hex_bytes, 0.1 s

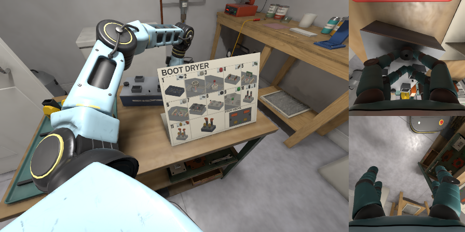R 413 288 -9, 0 100 0, -74 0 67, 112, tips 19 -66 131, 19 66 131, -19 66 131, -19 -66 131. L -18 374 576, -24 97 -8, 29 -1 -96, 21, tips 19 17 131, 19 -19 130, -19 -5 128, -19 6 127. Base. Head 42 48. Camera 471, 0 74 67, 100 0 0

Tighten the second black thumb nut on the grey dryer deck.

8008008008008008000008008008008008008008008008008008008008077F480083E8008E8F2E800800800800800800800800800800800800800800800800800
